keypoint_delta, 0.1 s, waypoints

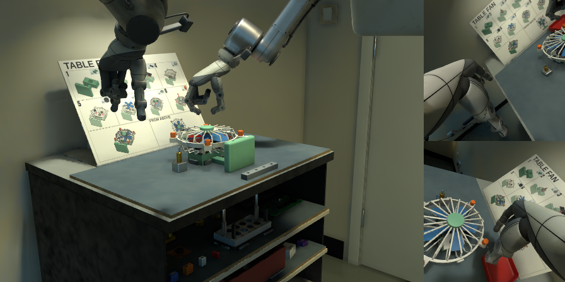R -20 230 1208, 0 100 0, -100 0 -3, 14, tips 16 30 122, 18 72 124, 7 47 80, -11 43 72. L -167 155 865, 0 100 0, 64 0 -77, 73, tips 9 10 133, 17 -112 134, 7 -47 81, -11 -44 72. Camera 346, 0 25 97, 100 2 0

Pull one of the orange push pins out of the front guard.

R500522500503500500494499500t500500500i500500500m500500499r501500500 L501500500502500497496500504t500500500i501500501m500500500r501500501
